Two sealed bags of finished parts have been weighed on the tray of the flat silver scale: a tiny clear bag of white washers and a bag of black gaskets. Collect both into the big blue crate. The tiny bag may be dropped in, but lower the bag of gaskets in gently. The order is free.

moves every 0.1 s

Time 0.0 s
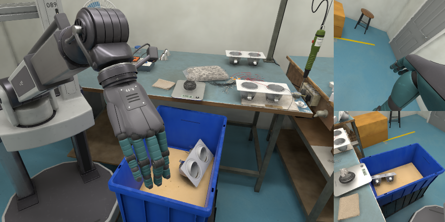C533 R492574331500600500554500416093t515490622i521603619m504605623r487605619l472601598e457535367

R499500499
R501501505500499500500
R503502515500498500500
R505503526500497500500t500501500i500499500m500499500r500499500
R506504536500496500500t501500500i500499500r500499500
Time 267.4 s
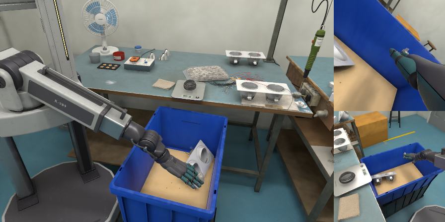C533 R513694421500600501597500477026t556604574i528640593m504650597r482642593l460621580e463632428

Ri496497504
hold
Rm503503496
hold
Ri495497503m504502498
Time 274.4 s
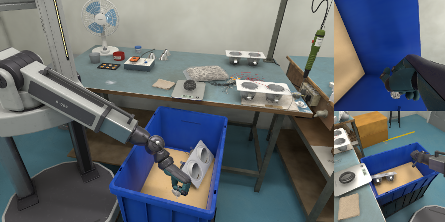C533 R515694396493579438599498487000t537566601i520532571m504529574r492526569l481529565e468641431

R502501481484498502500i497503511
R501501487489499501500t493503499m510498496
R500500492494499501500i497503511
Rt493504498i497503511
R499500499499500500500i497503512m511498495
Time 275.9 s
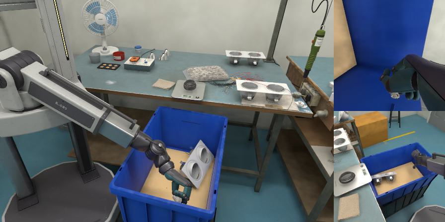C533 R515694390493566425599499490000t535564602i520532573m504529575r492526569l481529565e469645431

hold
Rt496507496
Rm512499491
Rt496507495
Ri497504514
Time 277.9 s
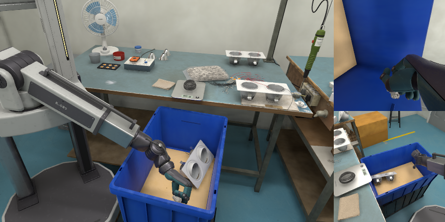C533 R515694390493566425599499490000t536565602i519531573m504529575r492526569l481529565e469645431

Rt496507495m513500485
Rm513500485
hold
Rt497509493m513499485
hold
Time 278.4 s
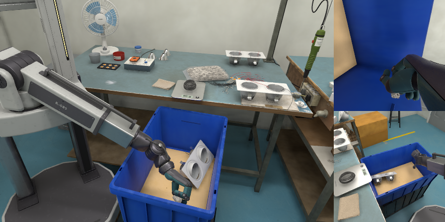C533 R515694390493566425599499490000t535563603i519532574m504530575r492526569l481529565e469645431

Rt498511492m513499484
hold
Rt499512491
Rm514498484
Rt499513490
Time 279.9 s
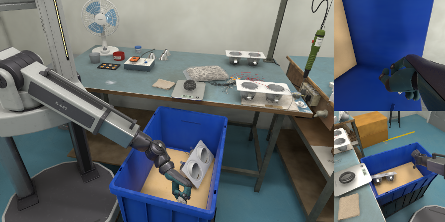C533 R515694390493566425599499490000t538563603i517536587m514529561r492526569l481529564e469645431

Ri499498496m503497504
Rt494515487i499497494m502497505
Ri500496491m500497507
Ri500496489m499497509
Rt494516486i500495487m499497510
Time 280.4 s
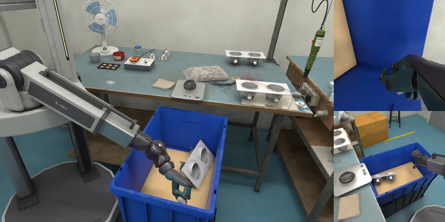C533 R515694390493566425599499490000t539564603i518536587m513528561r492526569l481529564e469645431

Ri500494487m498497512
Rt492516486i501494485m497498512
Ri502494483m497499514
Rt491516486i502494480m497499516
Ri502495479m496503521
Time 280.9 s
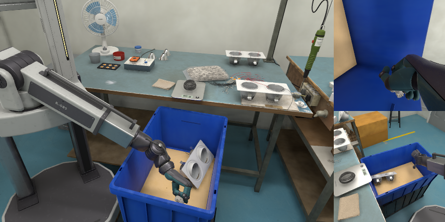C533 R515694390493566425599499490000t540566600i519532581m509526558r492526569l481529564e469645431

Rt490513488i502497480m496504525
Ri502498481m497505528
Ri502499481m498506530
Rm500506531
Ri503499481m501507530
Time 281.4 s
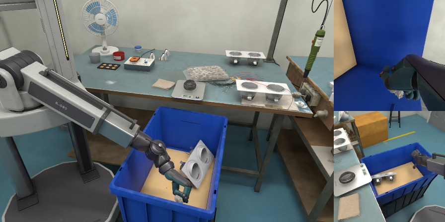C533 R515694390493566425599499490000t540568598i518530577m503530564r492526569l481529564e469645431

Ri503501480m502505526
Rt489512490i504502482m502506527
Rt488510492r500500499
Rt488508495m503506525l501500500
Rt488508496
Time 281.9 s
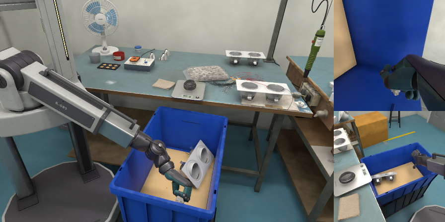C533 R515694390493566425599499490000t541570596i519532579m503533570r492526569l481529564e469645431

Rt487508497i503500479m503505524
Rt488507497m503505521
Rt487510495i503498478m503504520
Rm503502519
Ri501498478m503501518
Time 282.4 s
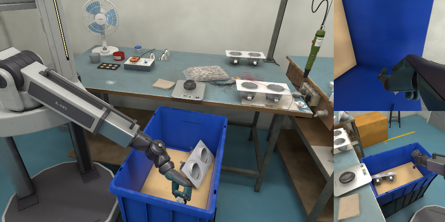C533 R515694390493566425599499490000t541561604i522534580m505534575r492526569l481528564e469645431

Rt487515490i500497475m502501517
Rt489516489i500496475m502500516
Ri499496476m502499515
Rt493517487i499496475m502499513
Rt494518486i499496474m502499513
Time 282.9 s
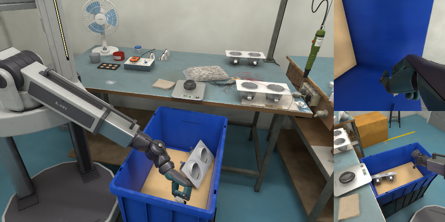C533 R515694390493566425599499490000t534560606i521534580m506531574r492526569l481528564e469645431

Rt494518485i498496474
Rt494519484i498497473m502499514
Rt495520484
Rt495520483i497497473
Rt495521482m502501517
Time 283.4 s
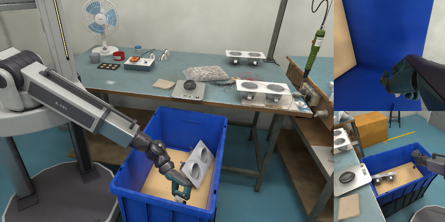C533 R515694390493566425599499490000t534560606i521534581m506528569r492526569l481528564e469645431

Rt496521482m502502518
Rt496522481i497496473m502503519
Rt496522480i496496472m502504520
Rt496523480i496495472m501504521
Rt496523479i495495472
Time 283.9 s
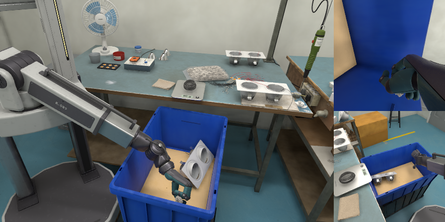C533 R515694390493566425599499490000t536561605i520535586m506529571r492526569l481528564e469645431

Rt496523479m500503520
Rt495524479
Rt495523479i496494468
Rm501504519
Rt496523478
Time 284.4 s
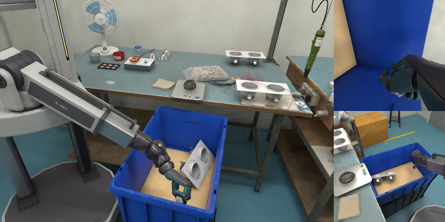C533 R515694390493566425600499490000t537562604i519537589m506529573r492526569l481528564e469645431

R500498499499500500500
R500494498495501502500i497492466
R500491496491501503500
R500490496489500503500
R499491494490500503500i497492466
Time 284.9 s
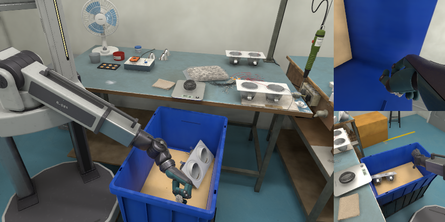C533 R515690388491555417599501490000t536562604i520538590m506529573r492526569l481528564e470645433

R498494491492500503500m500505519
R497497489494500502500t494522480
R497500491t494522480
R498501493
hold
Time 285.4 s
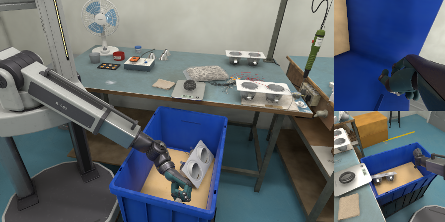C533 R514689384489549414599503490000t538562605i520538589m505529575r492526569l481528564e470647432

hold
hold
Rt493524478m502503516
Ri496493468
hold
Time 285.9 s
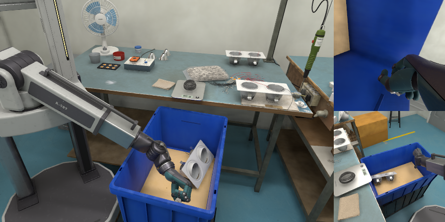C533 R514689384489549414599503490000t538563605i520537587m505529574r492526569l481528564e470647432

R499501499t491524478
R499501497t492522482
R499501495
R498502495t493523481m502502516
R498502495
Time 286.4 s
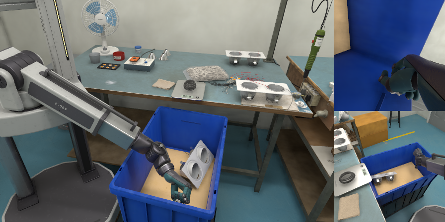C533 R513690382489549414599503490000t538560607i520537587m505529573r492526569l481528564e470647431

R498502495t493524479i496493468
R498502495
R499502495
R499501495
R499501496
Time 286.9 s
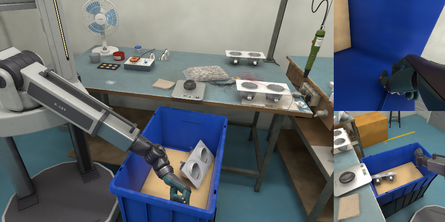C533 R512691380489549414599503490000t537560607i520537586m505529573r492526569l481528564e469648429

R499501496i495494469
R499501497
hold
Rm502504518
Rm502504518
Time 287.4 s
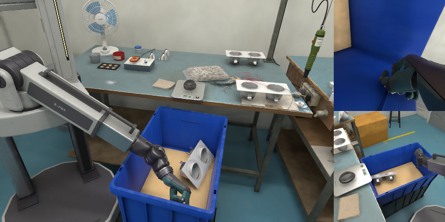C533 R512691380489549414599503490000t536561607i520538587m505529573r492526569l481528564e469648428

hold
hold
Ri496493468m502504519
hold
Rt493524478
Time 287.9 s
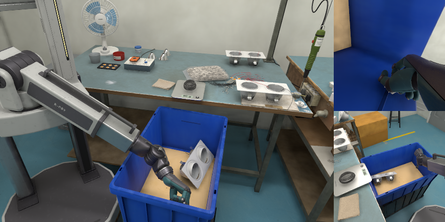C533 R512691379489549414599503490000t537560607i520538586m505529574r492526569l481528564e469648428

Rt493524479
hold
hold
Ri496491469m502504516
Rt492524478i496493467m502504516
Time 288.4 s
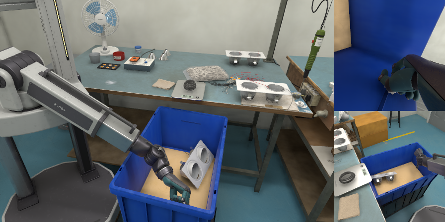C533 R512691380489549414599503490000t538561606i520538587m505529574r492526569l481528564e469648428

Rm502504517
Rt492523480i496492468
Ri496492468
hold
Rm502505518
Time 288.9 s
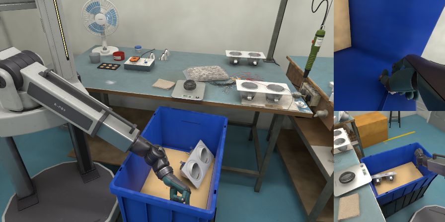C533 R512691379489549414599503490000t538562606i520539586m505528574r492526569l481528564e469648428

Ri495491469
Ri495492468
Ri495491468
hold
Rt492521481m502505516
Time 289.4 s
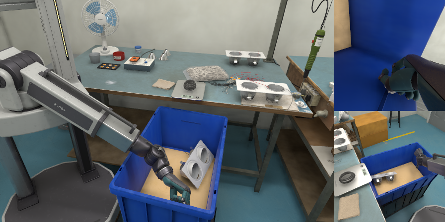C533 R512691380489549414599503490000t539563605i520540587m505528576r492526569l481528564e469648428

Rt491522479m502505515
Ri496492467
Ri495491468m503505514
Rt492521481
Rt491521479
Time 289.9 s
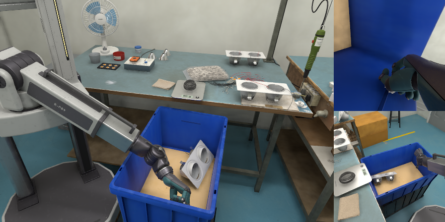C533 R512691379489549414599503490000t538563604i520540586m505529575r492526569l481528564e469648428

Rt491521480
Rt492520482
Rm503504515
hold
Rt496519483
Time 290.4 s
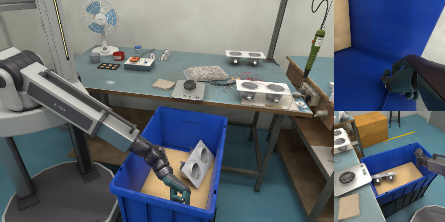C533 R512691379489549414599503490000t534564604i520540586m505529572r492526569l481528564e469648428

hold
Rt501500499i499493491m500500502
Rt503502498i500497499m500500504
Rt513512493i502515522m500509525r500500507l501501502
Rt521525485i505563529m500550552r497524540l497509520
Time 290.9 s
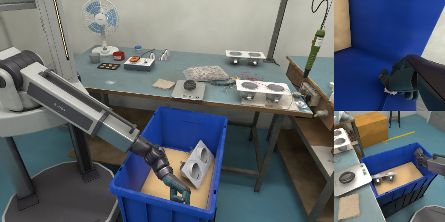C533 R512691380489549414599503490000t544565605i521547601m505531584r492526574l481529566e469648428

Rt519534476i506593505m500601537r491575547l487539538
Rt508532474i506575488m499610503r492602520l481576523
Rt496522480i501541477m500575483r493586488l483576499
R500500499t496509492i498509492r499543479l491545487
Rt498501500i498500500m501506495
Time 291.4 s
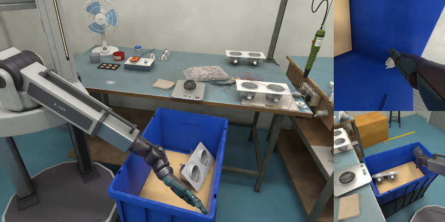C533 R512691379489549414599503490021t557603575i527636597m504643604r483635599l461612590e469648428

Rt498495507i500492508m500485511r501497503l499503498
R499500499t494487514i502487511m500430519r502453521l502481511
Rt486481516i502479515m501394486r506407502l511442509
Rt481482512m501410457r508406470l519423484
R500500499t484487508i501490506r505439454l517441466
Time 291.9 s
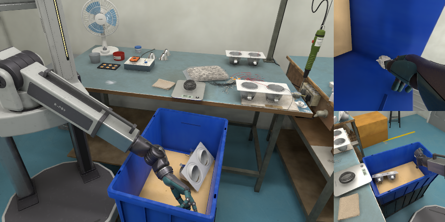C533 R512691379489549413599503490000t538583594i529613614m505534589r490537594l473542591e469648428

Rt490496501i500495503m500490481r502479469l512473467
Rt497498499m500498492r501495484l505494484
Rt500498499r500499497l502499493
Rr500499497l501500498
Ri500501499r500499497l501500498
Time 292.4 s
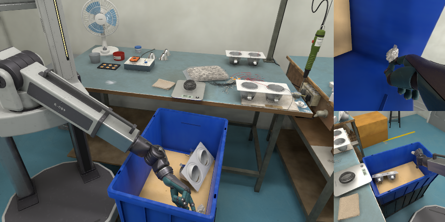C533 R512691379489549414599503490000t534579594i529610616m505529575r491527572l481529565e469648428

hold
Rt499500500i500500499
Rt499500500r500500498
hold
hold
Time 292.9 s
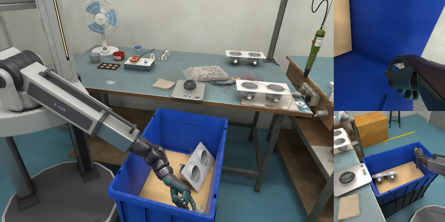C533 R512691379489549414599503490000t533578594i529610615m505529575r492526570l481529563e469648428

Ri500500501
hold
hold
hold
hold
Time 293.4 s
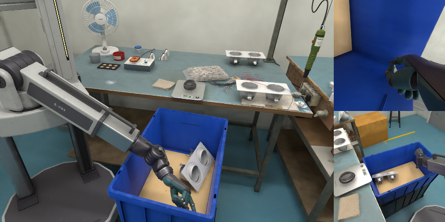C533 R512691379489549414599503490000t533578594i529610616m505529575r492526570l481529563e469648428

hold
hold
hold
hold
hold
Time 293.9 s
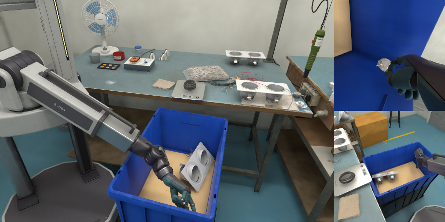C533 R512691379489549414599503490000t533578594i529610616m505529575r492526570l481529563e469648428

hold
hold
hold
hold
hold
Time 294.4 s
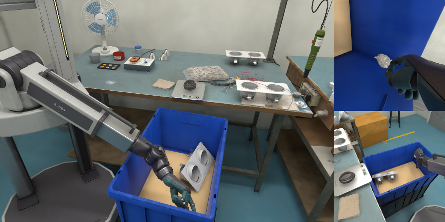C533 R512691379489549414599503490000t533578594i529610616m505529575r492526570l481529563e469648428

Ri500500499
hold
hold
hold
hold
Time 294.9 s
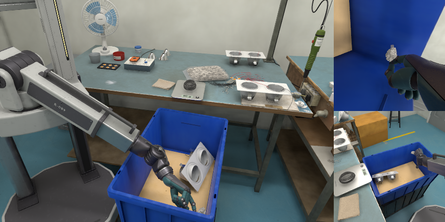C533 R512691379489549414599503490000t533578594i529610615m505529575r492526570l481529563e469648428

hold
Ri499500501
hold
hold
hold
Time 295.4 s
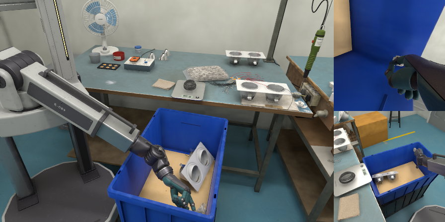C533 R512691379489549414599503490000t533578594i529610616m505529575r492526570l481529563e469648428

hold
hold
hold
Ri501500499
hold
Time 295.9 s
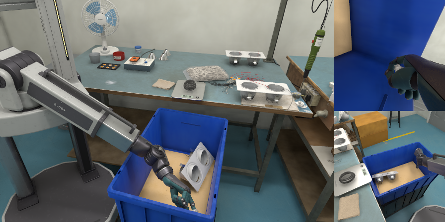C533 R512691379489549414599503490000t533578594i529610616m505529575r492526570l481529563e469648428

hold
hold
hold
hold
Ri499501500
